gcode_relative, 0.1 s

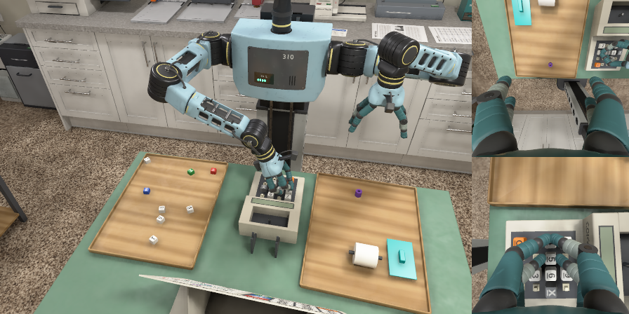R 394 82 58, 0 45 -89, 100 1 0, 0, tips 19 -5 130, 19 6 130, -19 15 130, -19 -14 131. L 357 314 300, 0 0 -100, 0 -100 0, 112, tips 19 66 131, 19 -66 131, -19 -66 131, -19 66 131. Base. Camera 1225 159 909, -73 -20 -66, -24 97 -4

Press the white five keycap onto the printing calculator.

T1 G91 G1 X0.0 Y0.1 Z-1.3 A0.0 B0.0 C0.0 S0.4
